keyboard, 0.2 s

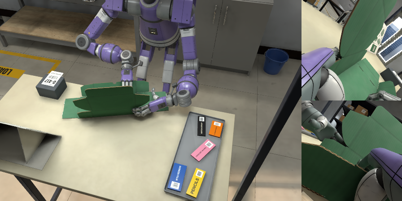R -136 1094 1043, 1 81 -58, 2 -58 -81, 48, tips 15 8 125, 21 71 125, 4 72 125, -12 69 122. L -65 1046 963, -76 23 61, 61 -10 79, 96, tips 15 36 106, 21 -131 106, 4 -130 108, -13 -131 105. Base. Camera 1916, -1 74 67, 100 2 0

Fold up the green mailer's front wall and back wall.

R> w3 k6 x10 thumb 0 5 1 index 0 -4 0 middle 0 -4 0 ring 0 -3 0
